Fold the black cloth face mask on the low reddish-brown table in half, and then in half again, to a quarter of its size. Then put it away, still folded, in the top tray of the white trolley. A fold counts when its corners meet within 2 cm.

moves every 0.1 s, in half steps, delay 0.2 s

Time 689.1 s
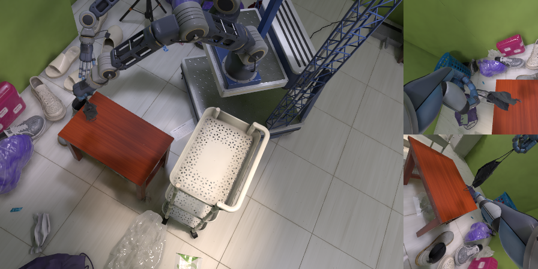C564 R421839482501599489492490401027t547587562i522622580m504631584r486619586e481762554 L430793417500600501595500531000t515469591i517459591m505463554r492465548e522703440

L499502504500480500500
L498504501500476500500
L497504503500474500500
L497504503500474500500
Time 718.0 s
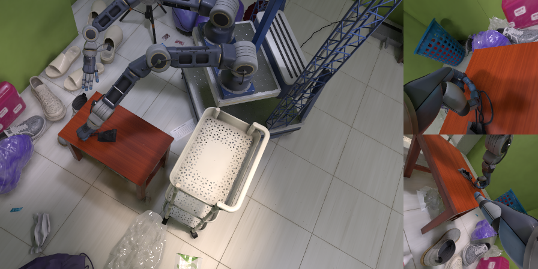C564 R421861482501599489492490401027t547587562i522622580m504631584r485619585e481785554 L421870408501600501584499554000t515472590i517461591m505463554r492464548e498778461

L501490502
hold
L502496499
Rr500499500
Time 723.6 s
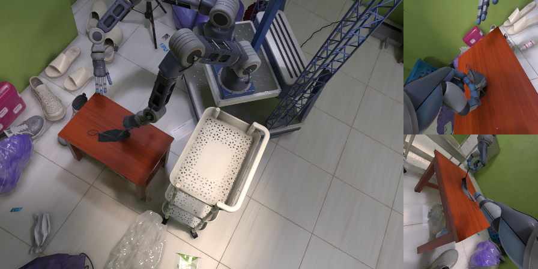C564 R435854473502598483513483402027t547587562i522622580m504631584r486619586e482782557 L472849413504600499600496496000t515472590i517461591m505463554r492464548e522729435

L477484484
L477486486502500500500
L477488486
L475488486
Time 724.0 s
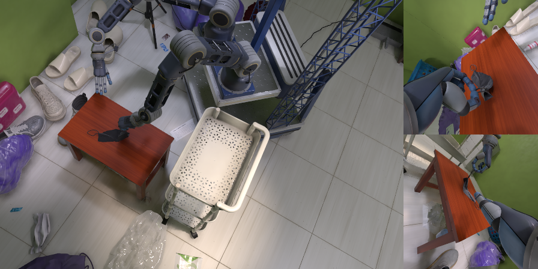C564 R435854473502598483513483402027t547587562i522622580m504631584r485619585e482782557 L467846410503600500600497495000t515472590i517461591m505463554r492464548e523729433

L474490488
L474492488
L472492487
L472492487
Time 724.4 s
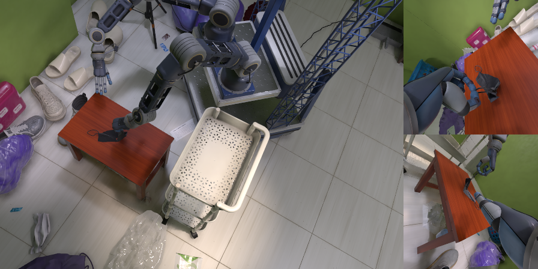C564 R435854473502598483513483402027t547587562i522622580m504631584r485619585e482782557 L462844407503600500600497495000t515472590i517461591m505463554r492464548e523730432

L472494489
L471496491
Rr500499500 L471498491
Rr500502497 L471498491
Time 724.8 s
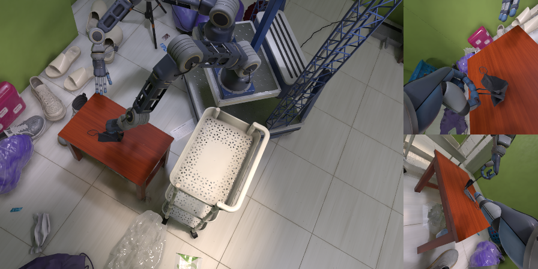C564 R435854473502598483513483402027t547587562i522622580m504631584r485619585e482782557 L455843404503600500600497495000t515472590i517461591m505463554r492464548e520733433

Rr500503496 L471500493
L471500493
L477500494
L484498498
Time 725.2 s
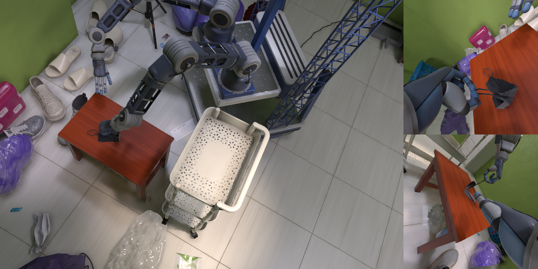C564 R435854473502598483513483402027t547587562i522622580m504631584r485619586e482782558 L449844402503600500600497495000t515472590i517461591m505463554r492464548e517738434

L492498498
hold
hold
hold
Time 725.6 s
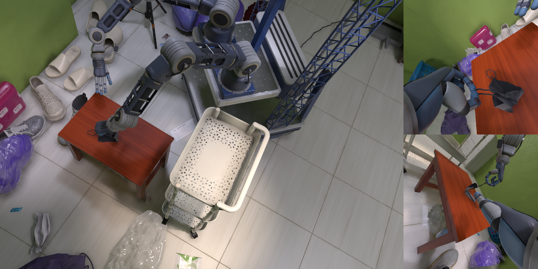C564 R435854473502598483513483402027t547587562i522622580m504631584r485619585e482782558 L446844402503600500600497495000t515472590i517461591m505463554r492464548e515739435

hold
hold
L502496499
hold
Rr500499500
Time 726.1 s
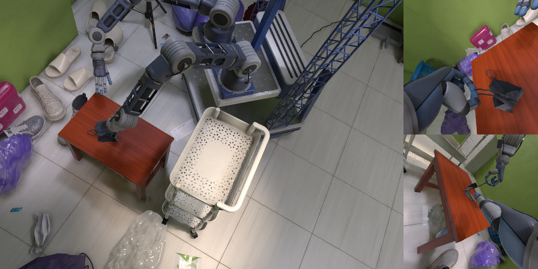C564 R435854473502598483513483402027t547587562i522622580m504631584r485619585e482782558 L446843402503600500600497495000t515472590i517461591m505463554r492464548e515739435

Rr500502497
hold
hold
L494502501
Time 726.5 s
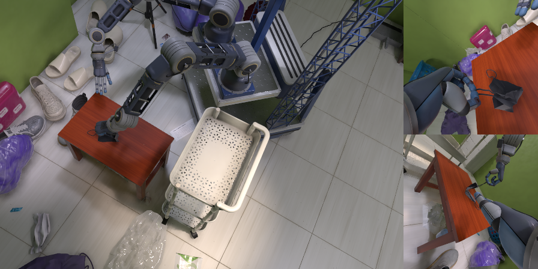C564 R435854473502598483513483402027t547587562i522622580m504631584r486618586e482782557 L446843402503600500600497495000t515472590i517461591m505463554r492464548e515739434

L487504501
L481506502
L479506501
L477508503
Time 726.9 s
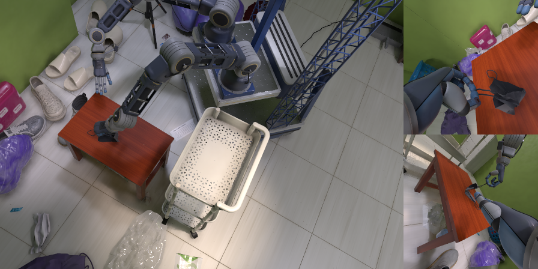C564 R435854473502598483513483402027t547587562i522622580m504631584r486619586e482782558 L444844402503600500600497495000t515472590i517461591m505463554r492464548e514741435

L477508503
L477510503
L477510503500498500500
L478510505
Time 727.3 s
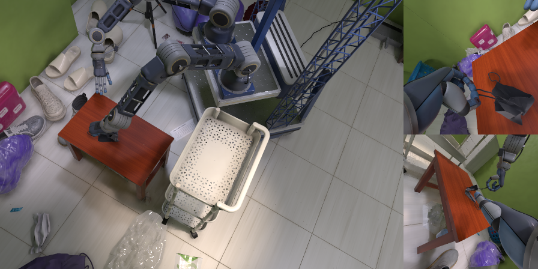C564 R435854473502598483513483402027t547587562i522622580m504631584r486619585e482782558 L438847402503600500600497495000t515472590i517461591m505463554r492464548e511747436

L480510506
L482512506
L482512508
L482512508
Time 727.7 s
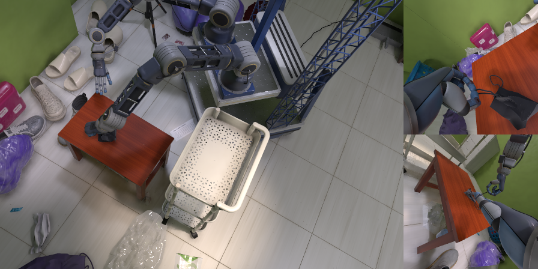C564 R435854473502598483513483402027t547587562i522622580m504631584r486619585e482782558 L434850403504600500600496496000t515472590i517461591m505463554r492464548e508752438

L484512506
L488510505
L491506504
hold
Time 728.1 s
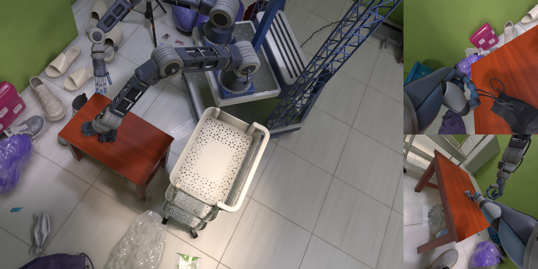C564 R435854473502598483513483402027t547587562i522622580m504631584r486619585e482782558 L430853405504600500600496496000t515472590i517461591m505463554r492464548e506756439

hold
hold
Rr500499500
Rr500502497
hold
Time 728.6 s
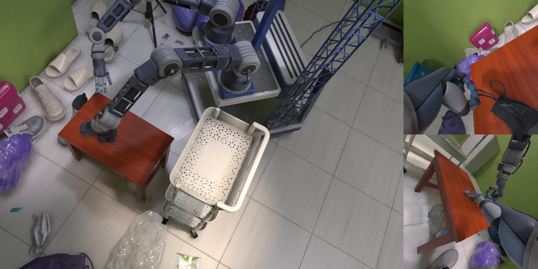C564 R435854473502598483513483402027t547587562i522622580m504631584r486619586e482782558 L429853405504600500600496496000t515472590i517461591m505463554r492464548e506757439

hold
L500498500
L500500502
L497504503
L493510504
L490514506
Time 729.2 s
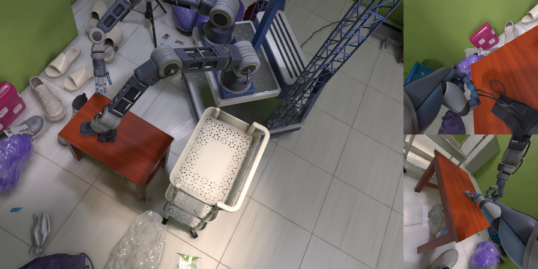C564 R435854473502598483513483402027t547587562i522622580m504631584r486619586e482782558 L429854405504600500600496496000t515472590i517461591m505463554r492464548e506758439

L490514508
L490516508
L490516506
L488516505
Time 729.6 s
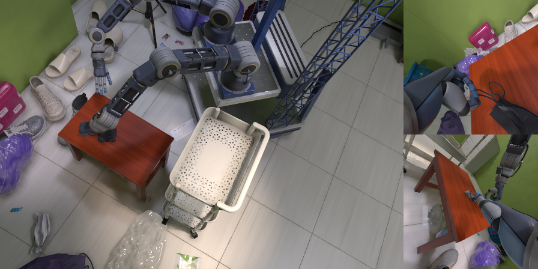C564 R435854473502598483513483402027t547587562i522622580m504631584r486619585e482782558 L427857407504600500600496496000t515472590i517461591m505463554r492464548e504762440

L490514506
L493510504
L495506503498502501500
L498502501
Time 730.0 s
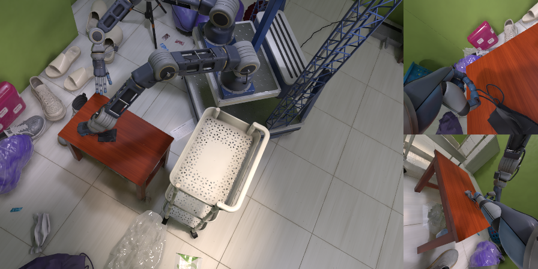C564 R435854473502598483513483402027t547587562i522622580m504631584r486619585e482782558 L424861408504600500600496496000t515472590i517461591m505463554r492464548e503767441

L500498500500500500500
L502498500
hold
hold
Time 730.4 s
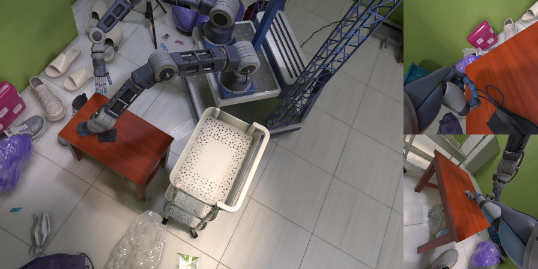C564 R435854473502598483513483402027t547587562i522622580m504631584r486619585e482782558 L424861408503600499600497495000t515472590i517461591m505463554r492464548e503767441

hold
L500502502
L497506503500500502500
Rr500499500 L495512505501500502500
Rr499502497 L495514505501500502500
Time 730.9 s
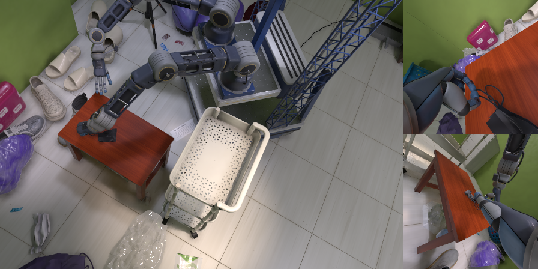C564 R435854473502598483513483402027t547587562i522622580m504631584r486619585e482782558 L424862408503600499600497495000t515472590i517461591m505463554r492464548e503768441

L494516507501500504500
L494514507
Rr500503496 L495514505500498502500
Rr500503496 L495514505500498502500
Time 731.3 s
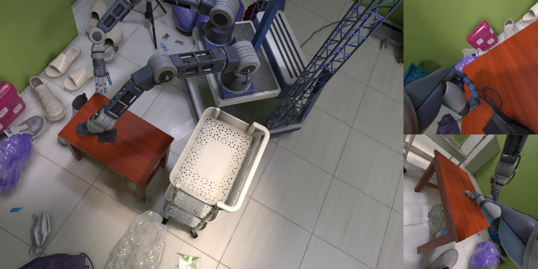C564 R435854473502598483513483402027t547587562i522622580m504631584r485619586e482782558 L422866410501600500600499495000t515472590i517461591m505463554r492464548e503771440

L497514505
L499512504
L501510504
L501506502
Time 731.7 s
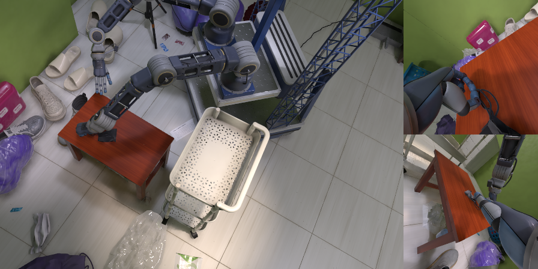C564 R435854473502598483513483402027t547587562i522622580m504631584r485619585e482782558 L421869411500600500600500496000t515472590i517461591m505463554r492464548e503775441

hold
L500498500
hold
Rr500499500
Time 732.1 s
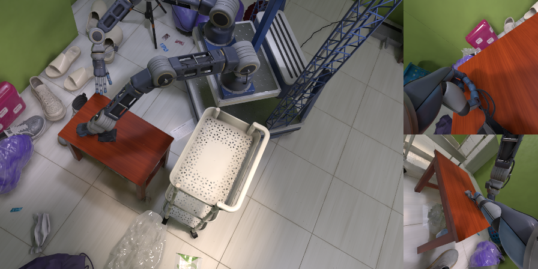C564 R435854473502598483513483402027t547587562i522622580m504631584r485619585e482782558 L421871411500600500600500496000t515472590i517461591m505463554r492464548e503776440

Rr500502497
Rr500503496 L498500501
L494502501500502500500
L496500501
hold
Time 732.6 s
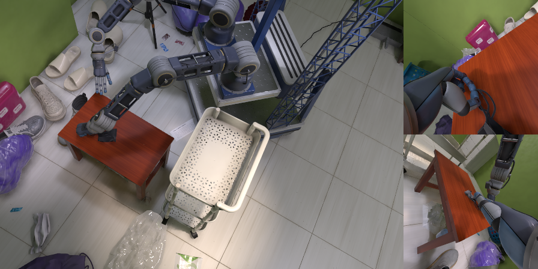C564 R435854473502598483513483402027t547587562i522622580m504631584r486619586e482782558 L420871411500600500600500496000t515472590i517461591m505463554r492464548e502777441

hold
L500498500
hold
Lt500495498
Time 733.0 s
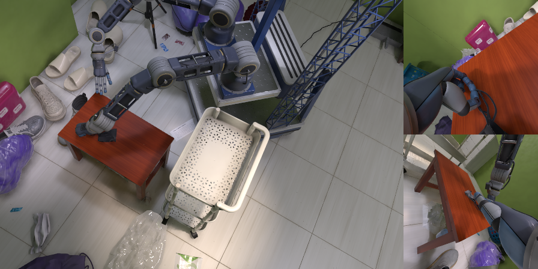C564 R435854473502598483513483402027t547587562i522622580m504631584r486619585e482782558 L420871411500600500600500495000t515472590i517461591m505463554r492464548e502777441

Lt500497499i499501498m500500502r500500502
Lt500500499i499493500m500500505r500501504
Lt500502500i498488500m500500505r500502506
Lt500503501i498488501m500500503r500501505
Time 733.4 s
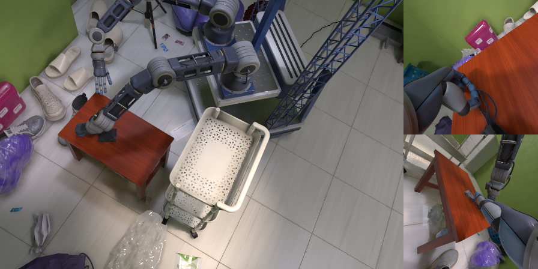C564 R435854473502598483513483402027t547587562i522622580m504631584r486619585e482782558 L420871411500600500600500495000t515471590i516459591m505463556r492465550e502778441

Rr500499500 Lm500500502
Rr500502497 Lm500500502
Lr500500501
Lm500500502
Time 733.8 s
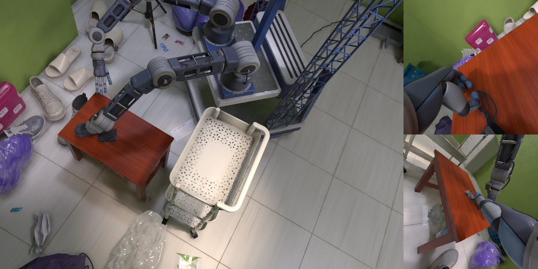C564 R435854473502598483513483402027t547587562i522622580m504631584r486618587e482782558 L420871411500600500600500495006t515474591i515447592m505463560r492466555e502778441

hold
Li500501500
Lm500500501
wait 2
L504498501
L506498501
L506498499
L506500499
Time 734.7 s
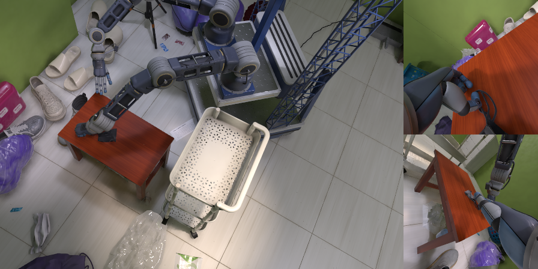C564 R435854473502598483513483402027t547587562i522622580m504631584r486619585e482782558 L420871411500600500600500495006t515474591i515447592m505463562r492466556e502777441

L506500501
hold
hold
hold
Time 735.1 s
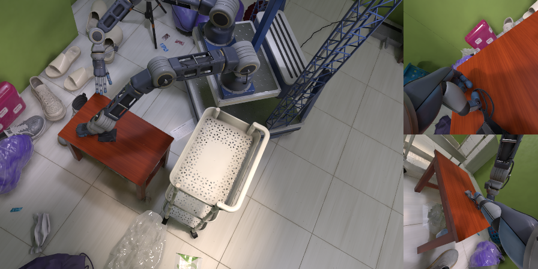C564 R435854473502598483513483402027t547587562i522622580m504631584r486619585e482782558 L421872411500600500600500495006t515474591i515447592m505463562r492466556e503776440

hold
L500500500500498502500
hold
L502500500500500500500
L502502500
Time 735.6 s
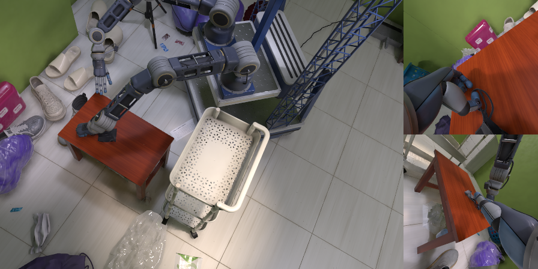C564 R435854473502598483513483402027t547587562i522622580m504631584r486619585e482782558 L421872412499600500600501496006t515474591i515447592m505463562r492466556e503776440

hold
L502502500
Rr500499500
Rr499502497 L502502500
hold
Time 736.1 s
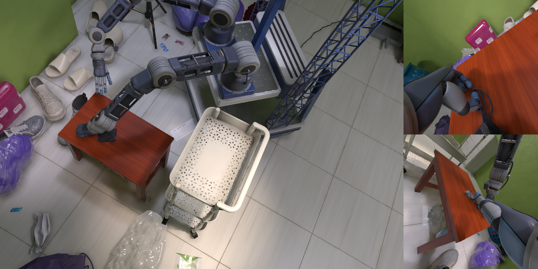C564 R435854473502598483513483402027t547587562i522622580m504631584r486619586e482782558 L421872412500600500600500496006t515474591i515448591m505463562r492466556e503777440

Li500499500
Rr500503496
Rr500503496
Lt500496500i500504501
hold
Lt500496500i500504500
Lt500497500i501505500
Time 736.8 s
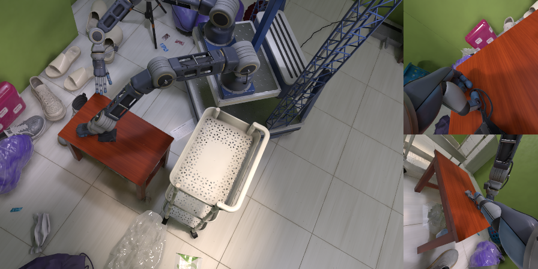C564 R435854473502598483513483402027t547587562i522622580m504631584r485619585e482782557 L421872412500600500600500496002t515471590i515450592m505463562r492466556e503777440

hold
Lt500497500i501504501
Lt500497500i500504500
Lt500496500i500504500
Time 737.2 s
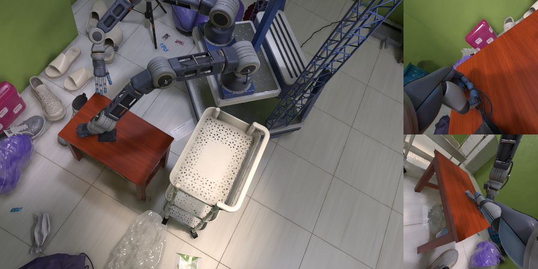C564 R435854473502598483513483402027t547587562i522622580m504631584r485619585e482782558 L421872412500600500600500496000t515468591i516455591m505463562r492466556e503777440

Rr500499500 Lt500496500i500504500
Rr500502497 Lt500499499i500501499
Rr500503496 Lt501496498i501504498m500500499r500500499
Lt500495497i501505497m500500497r500500497
hold
Lm500500497
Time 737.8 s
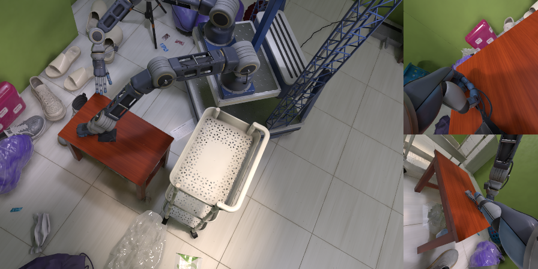C564 R435854473502598483513483402027t547587562i522622580m504631584r486619586e482782557 L421872412500600500600500496000t515468591i516456592m505463562r492466555e503777440

Lm500500497r500500498
Lr500500498
Lm500500497r500500498
Lr500500498
Lm500500498r500500498
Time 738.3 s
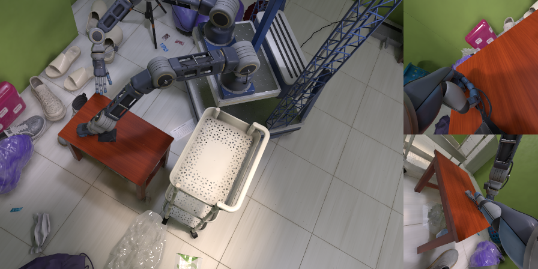C564 R435854473502598483513483402027t547587562i522622580m504631584r486619585e482782558 L421872412500600500600500496000t515467591i516456591m505463556r492466551e503777440

L502496500r500499498
Lm500500499
L500492498
Rr500499500 L502488499r500499499
Rr500502497 L502486500
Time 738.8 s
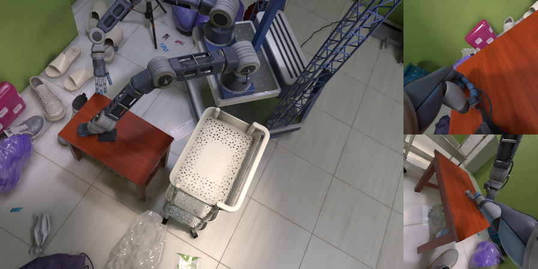C564 R435854473502598483513483402027t547587562i522622580m504631584r486619585e482782558 L421872412500600500600500496000t515468591i516456591m505463555r492465549e503776440

L500486500
L500484500
L502482500
L502482500
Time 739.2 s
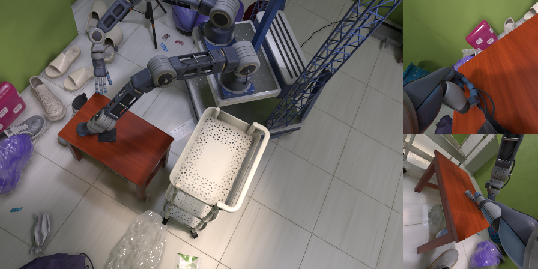C564 R435854473502598483513483402027t547587562i522622580m504631584r486619586e482782558 L421870411500600500600500496000t515468591i516456591m505463554r492464548e503774441

L502482500
L502484500
L502488500
L502492500
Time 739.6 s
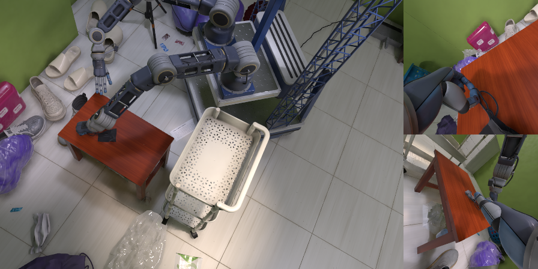C564 R435854473502598483513483402027t547587562i522622580m504631584r486619586e482782558 L421866411500600500600500496000t515468591i516456591m505463554r492464548e503771441

hold
hold
hold
L501502502
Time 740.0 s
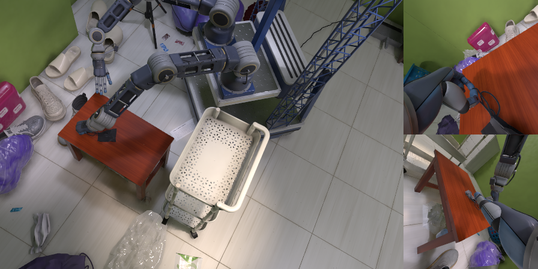C564 R435854473502598483513483402027t547587562i522622580m504631584r486619585e482782558 L421865411500600500600500496000t515468591i516456591m505463554r492464548e503770441

L501506502
L503512503
L503514503
L504514501
L502512500
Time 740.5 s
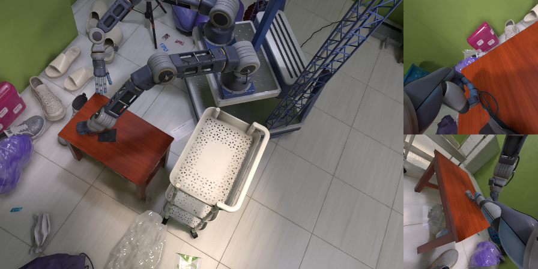C564 R435854473502598483513483402027t547587562i522622580m504631584r486619585e482782558 L421867412500600500600500496000t515468591i516456591m505463554r492464548e503772441

L502510500
L502510500
L502508499
L502504500
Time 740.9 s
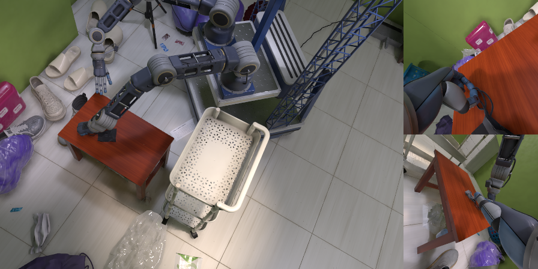C564 R435854473502598483513483402027t547587562i522622580m504631584r486619585e482782558 L422870412500600500600500496000t515468591i516456591m505463554r492464548e503774441

L502500500
Rr500499500
Rr499502497
hold
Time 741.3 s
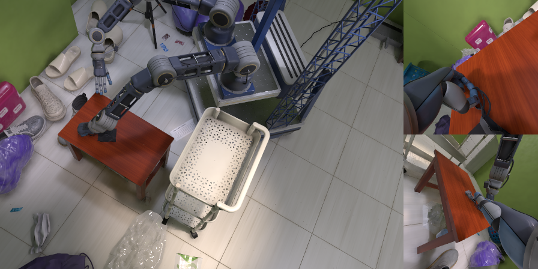C564 R435854473502598483513483402027t547587562i522622580m504631584r486619585e482782558 L422872412500600500600500496000t515467591i516456591m505463554r492464548e503774440

hold
Rr500503496 Lt500498499i500501499m500500502r500501502
Rr500503496 Lt500503499i500496500m500500503r500502505
Lt500506500i499492500m500502505r500502507
Lt500507500i499492500m500500506
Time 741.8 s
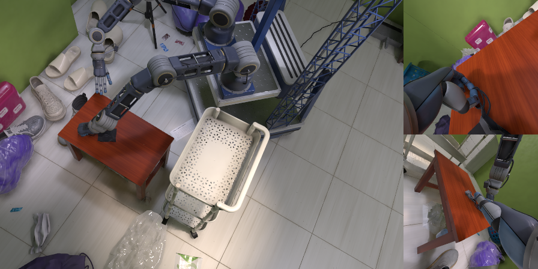C564 R435854473502598483513483402027t547587562i522622580m504631584r485619586e482782558 L422872412500600500600500496000t515468590i516455591m505463556r492465550e503774440

Lt500504500r500500503
Lm500500502
Lm500500501
hold
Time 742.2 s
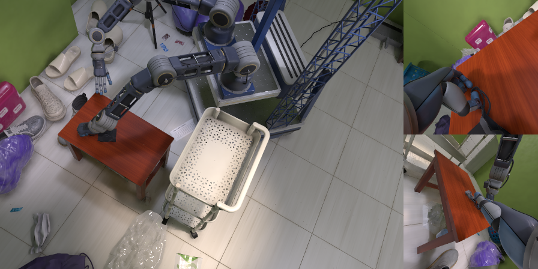C564 R435854473502598483513483402027t547587562i522622580m504631584r485619585e482782558 L422872412500600500600500496006t515474590i515447591m505464562r492466555e503774440

hold
hold
Rr500499500
Rr500502497
Rr500503496
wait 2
L498498500
L494500501
hold
